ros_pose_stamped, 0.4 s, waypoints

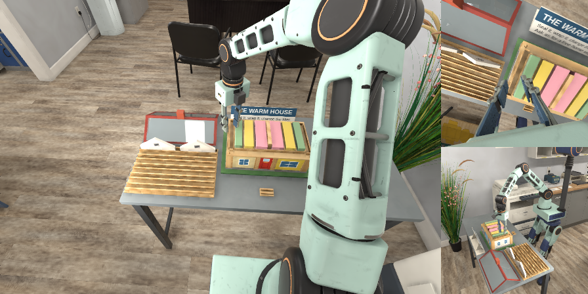R 556 144 171, 0 0 -100, 60 -80 0, 36. Base. Camera -4 141 729, 63 5 -78, 7 -100 0
pose: {position: {x: 0.5557, y: 0.1441, z: 0.1712}, orientation: {x: 0.949, y: 0.315, z: -0.001, w: 0.002}}
gripper: {position: 0.0361}
base: {forward: 0.0000, left: 0.0000, turn_left: 0.000}

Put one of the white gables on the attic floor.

pose: {position: {x: 0.5485, y: 0.2237, z: 0.1699}, orientation: {x: 0.857, y: 0.515, z: -0.001, w: -0.001}}
gripper: {position: 0.0306}
base: {forward: -0.0001, left: 0.0001, turn_left: 0.000}
